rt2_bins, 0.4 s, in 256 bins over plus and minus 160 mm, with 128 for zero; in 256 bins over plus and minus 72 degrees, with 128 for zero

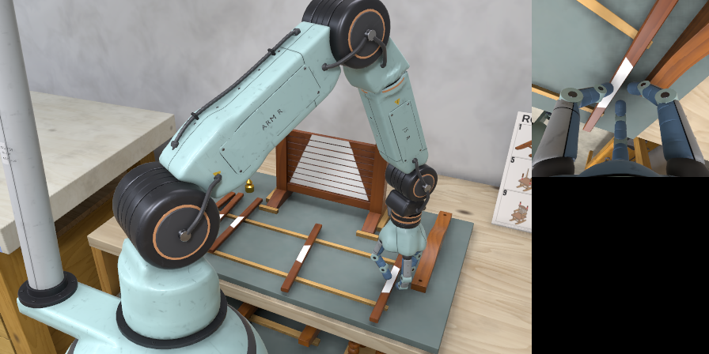R 399 -256 49, 0 0 -100, -2 -100 0, 25, tips 0 -20 146, 17 10 147, -18 11 147. Base. Camera -459 -393 787, 77 40 -50, 45 -89 -3

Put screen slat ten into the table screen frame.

0 128 134 127 128 129 128 210 128 128 129 128 128 128 128 128 128 128 128 128
